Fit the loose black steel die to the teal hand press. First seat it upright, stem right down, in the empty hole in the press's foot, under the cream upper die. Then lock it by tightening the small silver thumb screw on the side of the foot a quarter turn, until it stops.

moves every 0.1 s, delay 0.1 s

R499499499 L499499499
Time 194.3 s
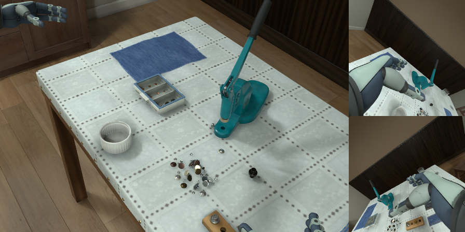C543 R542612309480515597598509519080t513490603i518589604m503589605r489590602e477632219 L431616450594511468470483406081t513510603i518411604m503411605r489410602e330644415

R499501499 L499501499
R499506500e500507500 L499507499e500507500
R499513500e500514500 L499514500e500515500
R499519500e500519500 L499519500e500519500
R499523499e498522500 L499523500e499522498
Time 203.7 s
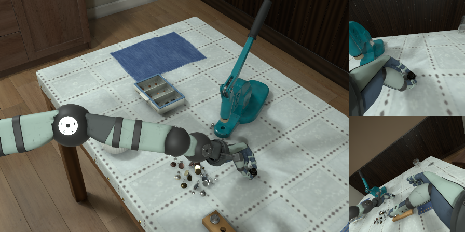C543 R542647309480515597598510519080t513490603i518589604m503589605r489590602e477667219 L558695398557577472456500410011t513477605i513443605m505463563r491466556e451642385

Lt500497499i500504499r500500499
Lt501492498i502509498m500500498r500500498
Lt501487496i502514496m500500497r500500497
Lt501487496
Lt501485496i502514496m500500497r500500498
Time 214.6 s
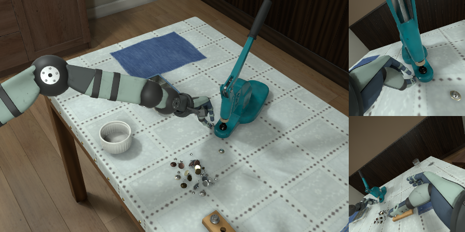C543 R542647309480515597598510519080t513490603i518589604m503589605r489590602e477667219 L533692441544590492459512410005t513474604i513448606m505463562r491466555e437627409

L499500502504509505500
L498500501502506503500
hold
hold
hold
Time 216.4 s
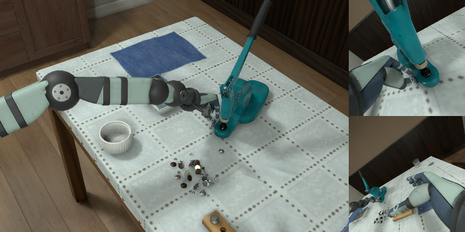C543 R542647309480515597598509519080t513490603i518589604m503589605r489590602e477667219 L537695447535593493446514417001t514469603i513448606m505463562r491466555e442636406

L498509497t498506502
L498510497t498508503
L498509496t498511503
L497508495t497514503
L497507494t497517504
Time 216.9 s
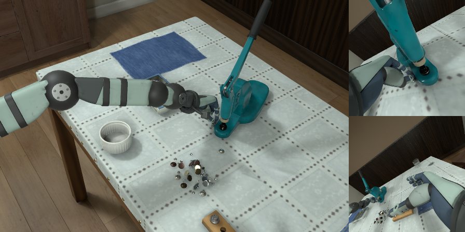C543 R542647309480515597598510519080t513490603i518589604m503589605r489590602e477667219 L537696447536593494446515417000t514463602i513448606m505463562r491466555e442636406

L497507494t496520504
L496507493499501501500t496523505
L494508492t496525505
L493508491t495527504
Lt494529504
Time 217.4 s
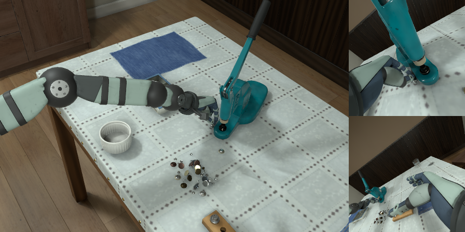C543 R542647309480515597598510519080t513490603i518589604m503589605r489590602e477667219 L536697446536593494446515417000t515464603i513448606m505463562r491466555e441634407

L495508495t493528502
Lt493524501
L497506497
Lt494516500
Lt494515500
L497506497t494514500
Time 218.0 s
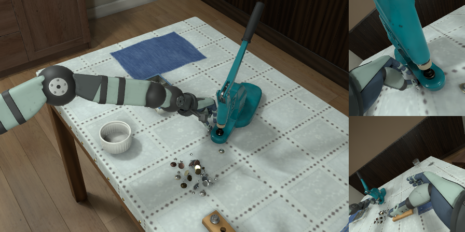C543 R542647309480515597598510519080t513490603i518589604m503589605r489590602e477667219 L535697445536593493446515417010t513478605i513448606m505463562r491466555e440633407

L497502498t493513500
L497497498t493512500
L497491499t494511500
L499487500t498507500
L502490504t501500500
L504495506t505490500
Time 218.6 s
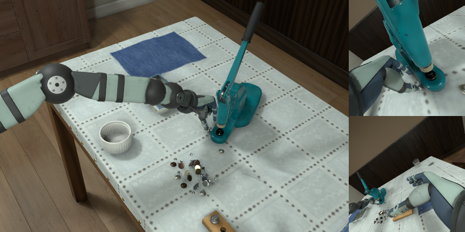C543 R542647309480515597598509519080t513490603i518589604m503589605r489590602e477667219 L535693445535593493446514417020t507488605i513448606m505463562r491466555e440632407

R499500501 L502499505t505487500
Lt504489499
Lt502493499
L498498500
hold
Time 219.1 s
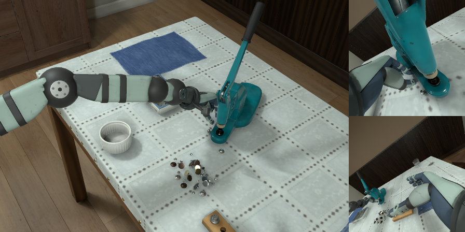C543 R542647309480515597598510519080t513490603i518589604m503589605r489590602e477667219 L537693446535593493445514417006t512474605i513448606m505463562r491466555e441634406

hold
L495499494499500500500
L491498488
L490498488
L492500490e495495505
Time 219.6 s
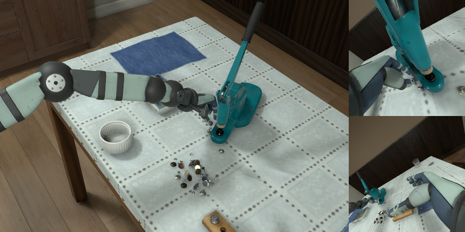C543 R542647309480515597598510519080t513490603i518589604m503589605r489590602e477667219 L535693443535593492446513417005t512473604i513448606m505463562r491466555e439630407

L495500494
hold
hold
hold
L499502499
L499504499
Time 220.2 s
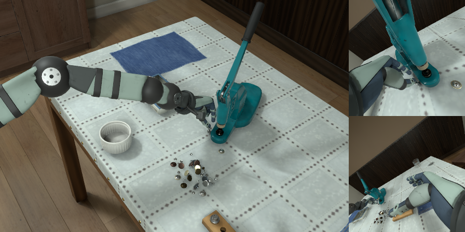C543 R542647309480515597598510519080t513490603i518589604m503589605r489590602e477667219 L533693441535593492446513417005t512473604i513448606m505463562r491466555e438628409

L499504499
L498504499
L498504498t501501500
L498503498
L497501497t500504501
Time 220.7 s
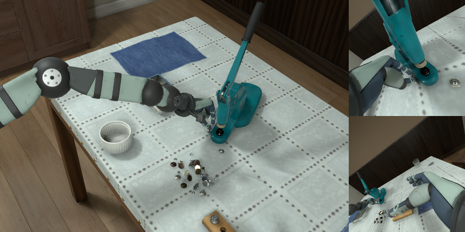C543 R542647309480515597598510519080t513490603i518589604m503589605r489590602e477667219 L533694441535593492446513417002t513470603i513448606m505463562r491466555e438629409

L497501497t500505502
Lt499507502
Lt499508502
Lt499510502
Lt499511502
Lt499512502
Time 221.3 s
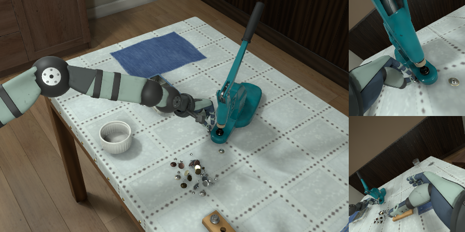C543 R542647309480515597598510519080t513490603i518589604m503589605r489590602e477667219 L533694440535593492446514417000t513469603i513448606m505463562r491466555e438628409

Lt499512502
Lt499513503
hold
Lt498513502
Lt498513502
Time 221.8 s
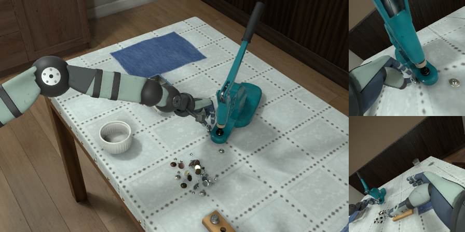C543 R542647309480515597598509519080t513490603i518589604m503589605r489590602e477667219 L533694440535593492446514417003t513471604i513448606m505463562r491466555e438628409

hold
Lt500498500
L498498499t501492499
L497495497t501491498
L497494498t501493498
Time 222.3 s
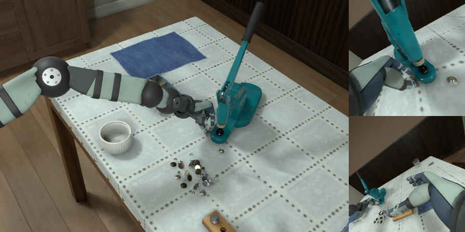C543 R542647309480515597598510519080t513490603i518589604m503589605r489590602e477667219 L533695439535593492445513417012t512480606i513448606m505463562r491466555e438628409

L499495501
L501497504t500499500
L501499504
hold
L498499500
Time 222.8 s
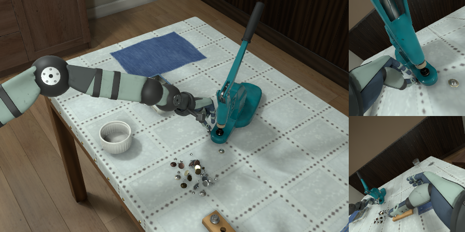C543 R542647309480515597598510519080t513490603i518589604m503589605r489590602e477667219 L533693440535593492446513417005t513473604i513448606m505463562r491466555e438628409

hold
hold
hold
L499503500
L499506500
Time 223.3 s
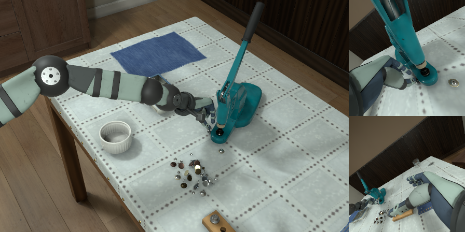C543 R542647309480515597598510519080t513490603i518589604m503589605r489590602e477667219 L533693440535593492446513417005t513473604i513448606m505463562r491466555e438628409

L499507499
L499511499
L500514500t499501500
L501516500
L501517500
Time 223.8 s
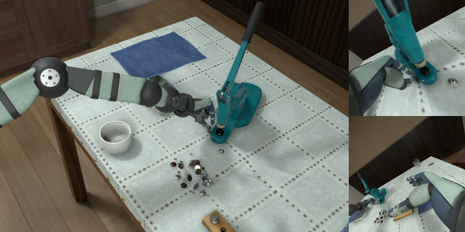C543 R541647309480515597598509519080t513490603i518589604m503589605r489590602e477667219 L533694440536593492446514417004t514472604i513448606m505463562r491466555e438629409

Lt498502501
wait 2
L501517499t498503502
L500517498
Lt497504502
L500517498
L500518498t497506502
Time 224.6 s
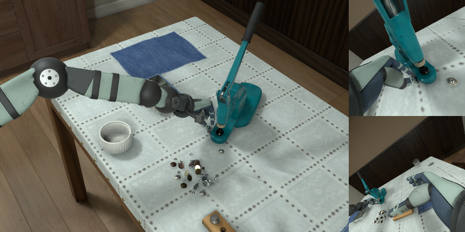C543 R541647309480515597598509519080t513490603i518589604m503589605r489590602e477667219 L533694439536593492446514417002t513470604i513448606m505463562r491466555e438629409

L500518498t497508502
Lt497509502
Lt497510502
Lt497511502
hold
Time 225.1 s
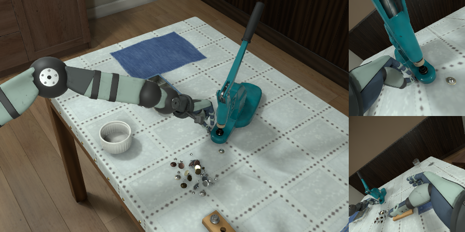C543 R541647309480515597598509519080t513490603i518589604m503589605r489590602e477667219 L532695438535593492445513417006t513474605i513448606m505463562r491466555e438629409

hold
L498506499t498500500
L498505499t498499500
L496500498t498498499
L495494498t498498499
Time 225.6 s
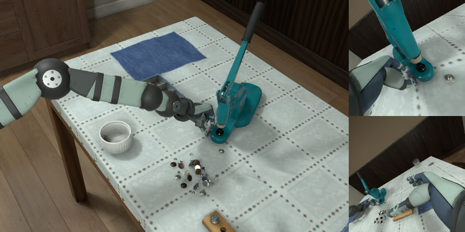C543 R542647309480515597598509519080t513490603i518589604m503589605r489590602e477667219 L533697439535593492446513417010t512478606i513448606m505463562r491466555e438630409

L498489502t499498499
L501487504t501497500
L501495504t502498500
L500503503
L500507501
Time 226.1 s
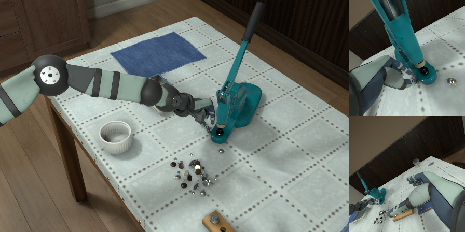C543 R542647309480515597598509519080t513490603i518589604m503589605r489590602e477667219 L533693439535593492446513417006t512474605i513448606m505463562r491466555e437627409

L500509500
L500511500t501497499
L501512500t500496499
L500511501t499495499
L500506502t499492499
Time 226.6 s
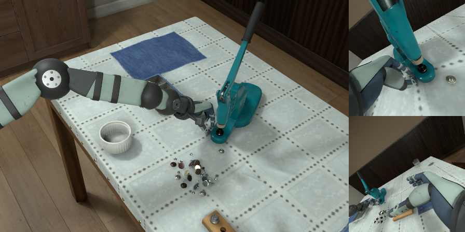C543 R542647309480515597598509519080t513490603i518589604m503589605r489590602e477667219 L533697439535593492445513417010t514479605i513448606m505463562r491466555e438630408

L499505501t498491498
L498505500500500500500t498490498
Lt498490498i500500499
L499504501t497491498
L499504501t497491498
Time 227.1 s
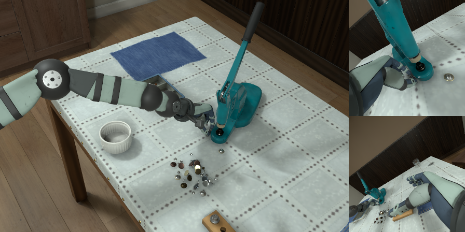C543 R542647309480515597598509519080t513490603i518589604m503589605r489590602e477667219 L533697438535593491445513417008t514476605i513448605m505463562r491466555e438630409

Lt497491498
L499504502t499492498i501504499
Lt500487496i502510497m500500498r500500498
Lt501481493i503516494m500500497
Lt501482494i502512496r500500498
L499503502t500485495i501508497m500500497r500500498
L497498501t500486496i501506498r500500498
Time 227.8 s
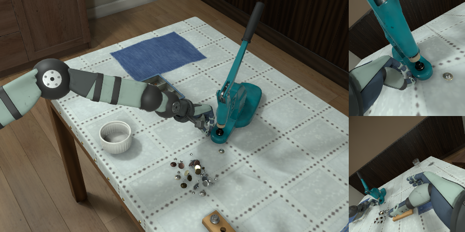C543 R542647309480515597598509519080t513490603i518589604m503589605r489590602e477667219 L533698438535593491445513417002t514474604i515454603m505463559r491466553e438630409

L496492500t499490497i500503499m500500497r500500498
L497487503t499493498i499501499r500500498
L499485506t499496499i499500500m500500498r500500498
L501494506t499504501i499493502m500500503r500500505
L501502503r500500505
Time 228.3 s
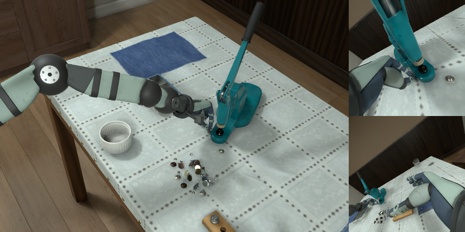C543 R542647309480515597598509519080t513490603i518589604m503589605r489590602e477667219 L532694439535593492445513417000t513468603i514455603m506463556r491466550e437627409

L500507501
L499509500m500500502
L500513499t500502501m500500502
L501516499t499503501
L501517498m500500502
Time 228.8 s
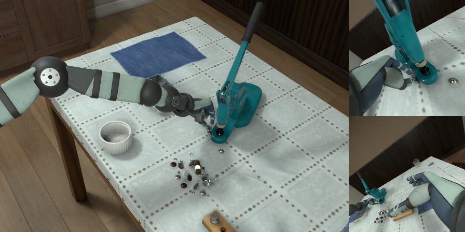C543 R541647309480515597598509519080t513490603i518589604m503589605r489590602e477667219 L533694440536593492446514417003t513472604i513448605m506463560r491466555e438629409

hold
L500517497t499505502
L500517497
L500517497t498507502
L500517497t498508502
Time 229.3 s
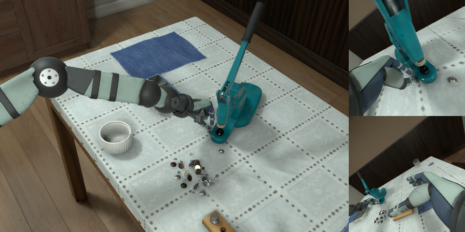C543 R541647309480515597598509519080t513490603i518589604m503589605r489590602e477667219 L532694439536593492446514417001t514469603i513448605m506463562r491466555e438629409

L501517497t498510503
Lt498511503
Lt498512503
Lt498513503
Lt498514503
Lt498515503
hold
L500517496t498516503
Lt498517503
L499518495
Lt497518503
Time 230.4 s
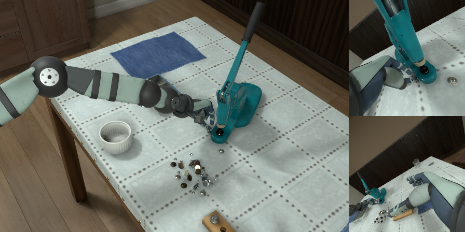C543 R542647309480515597598509519080t513490603i518589604m503589605r489590602e477667219 L532694439536593492446514417001t513470603i513448605m506463562r491466555e438628409

Lt497520504
Lt497521504
Lt497522503
Lt497523502
Lt497524502
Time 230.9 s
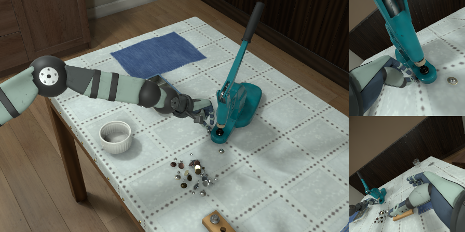C543 R541647309480515597598509519080t513490603i518589604m503589605r489590602e477667219 L532694439536593493446515417001t513469604i513448605m506463562r491466555e437628409

Lt497524502
Lt497524502
Lt497523502
L499501501t499501500
R498499500 Lt499496500
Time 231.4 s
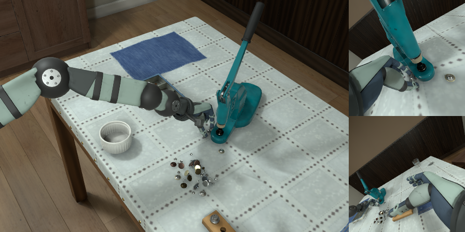C543 R542648309480515597598510519080t513490603i518589604m503589605r489590602e477667219 L533697439535593492446513417018t512487606i513448605m506463562r491466555e438629409

L498501499t499494499
Lt499492499
Lt499491499
Lt499492499
L498495500t500493499
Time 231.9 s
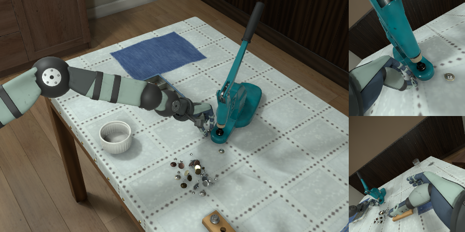C543 R542647309480515597598510519080t513490603i518589604m503589605r489590602e477667219 L532697438535593491445513417011t512479605i513448605m506463562r491466555e438629409

L496489499t500494499
L498486502
R498499500 L501487505t500498499
L502494506t501501500
L501502504
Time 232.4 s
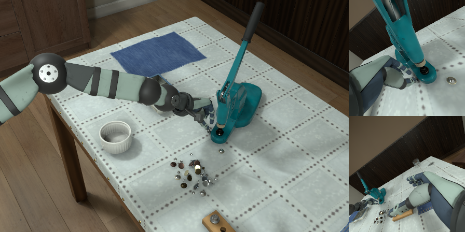C543 R542647309480515597598509519080t513490603i518589604m503589605r489590602e477667219 L532692439535593492445513417003t512472604i513448605m506463562r491466555e437626409

L500506501
L499507499t500501500
L499508499
L500510499
L500511499
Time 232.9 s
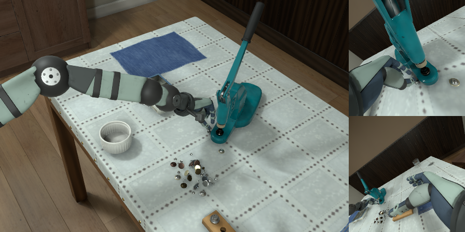C543 R542647309480515597598509519080t513490603i518589604m503589605r489590602e477667219 L533694440535593492446513417004t513472604i513448605m506463562r491466555e438628409

L500511499
L500511498t499502501
L499511498t499503501
L499511497
L499511497t499505502
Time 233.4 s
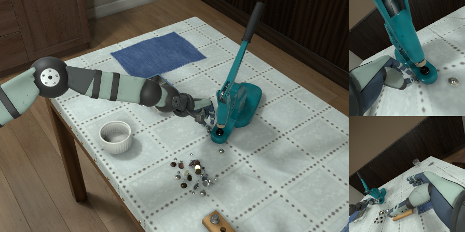C543 R542647309480515597598509519080t513490603i518589604m503589605r489590602e477667219 L532694440535593492445513417002t513471603i513448605m506463562r491466555e438628409

L499511497t499506502
L499511497t499507502
L499511497t499509502
hold
Lt498511503
Lt498512503
Lt498513503
Lt498514503
Lt498515503
L499511497t498516503
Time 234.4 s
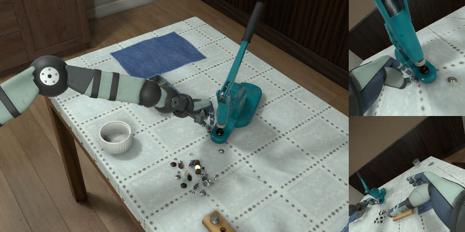C543 R542647309480515597598509519080t513490603i518589604m503589605r489590602e477667219 L532694440536593492446514417001t513469604i513448605m506463562r491466555e437628409

L499511496t498516503
Lt498517503
L498511495t498518503
hold
Lt498520502
hold
Lt498521502
Lt497522503
Lt497523503
hold
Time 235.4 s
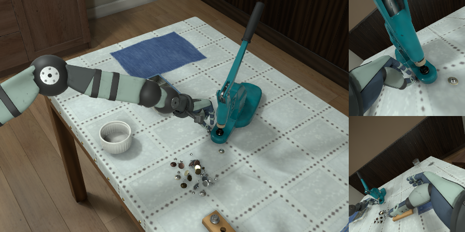C543 R542647309480515597598509519080t513490603i518589604m503589605r489590602e477667219 L532694440536593493446514417002t513470603i513448605m506463562r491466555e437627409

Lt497523502
L500501500t500499500
L498499499t501490499
L498498499t502487499
L498496500t501490498
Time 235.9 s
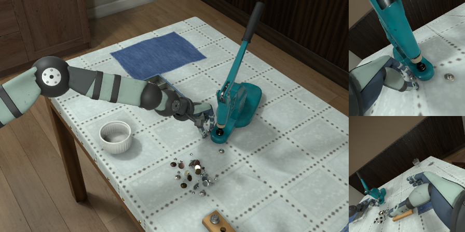C543 R542648309480515597598510519080t513490603i518589604m503589605r489590602e477667219 L532697438534593491445513417016t511484606i513448605m506463562r491466555e438628409

L498496501
L498497501
L498497501
L499497500t500499500
L499497500
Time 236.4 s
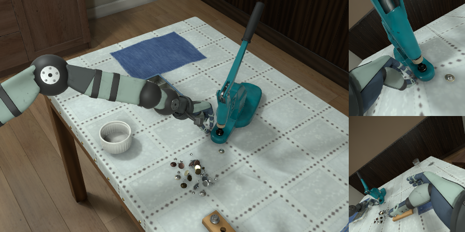C543 R542647309480515597598509519080t513490603i518589604m503589605r489590602e477667219 L532695438535593492445513417006t513474604i513448605m506463562r491466555e437627409

hold
hold
hold
L498500500
L499501500
L499502501
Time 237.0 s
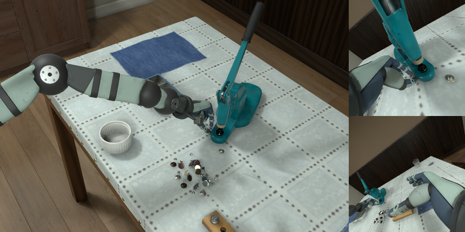C543 R542648309480515597598510519080t513490603i518589604m503589605r489590602e477667219 L532695438535593492445513417005t513474604i513448605m506463562r491466555e437627409

L499502501
L499502500
L500503500
L500503501
L499503501
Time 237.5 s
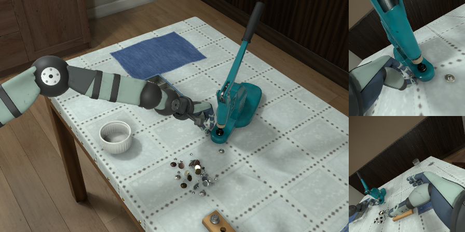C543 R542647309480515597598509519080t513490603i518589604m503589605r489590602e477667219 L532696439535593492445513417007t513475604i513448605m506463562r491466555e437628409

hold
Lt500497500
Lt499497500
hold
Lt499496499
Lt499495499
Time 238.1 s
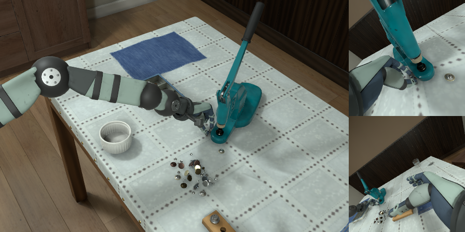C543 R542648309480515597598510519080t513490603i518589604m503589605r489590602e477667219 L532697438535593491445513417008t513476605i513448605m506463562r491466555e438628409

L499498501
L497493500t499494499
L496488500
L498487503t499495499
L501489505t500500499
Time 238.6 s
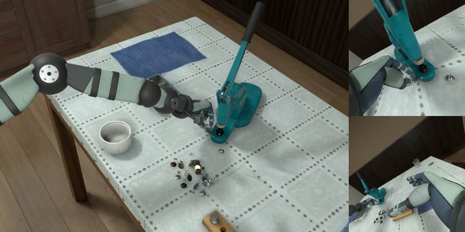C543 R542648309480515597598510519080t513490603i518589604m503589605r489590602e477667219 L532693439535593491445513417003t512471604i513448605m506463562r491466555e437626409

L502496504t501502500
L501504502
L500507501
L500507500t500501500
L500508499
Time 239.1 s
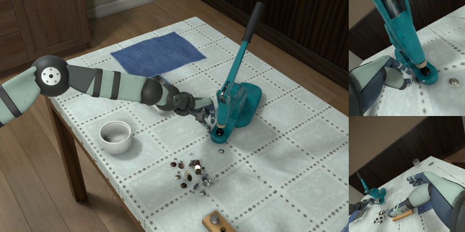C543 R542647309480515597598509519080t513490603i518589604m503589605r489590602e477667219 L533694440535593492445513417004t513472604i513448605m506463562r491466555e438628409

L500510499t500501500
L500510499t500502501
L500510498
L499511498
L499511497t500504502
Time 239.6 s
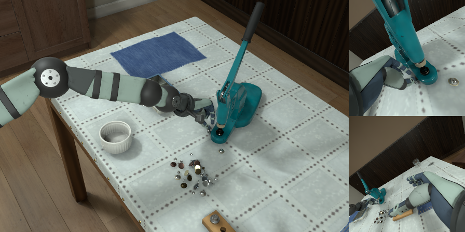C543 R542647309480515597598509519080t513490603i518589604m503589605r489590602e477667219 L533694440535593492445513417002t513470603i513448605m506463562r491466555e438628408

Lt500505502
L499511497t500507502
hold
Lt499509502
Lt499510502
Lt499511502
Lt499512503
Lt499512503
Lt499513503
L499511496
Lt499514503
L499510495t499515503
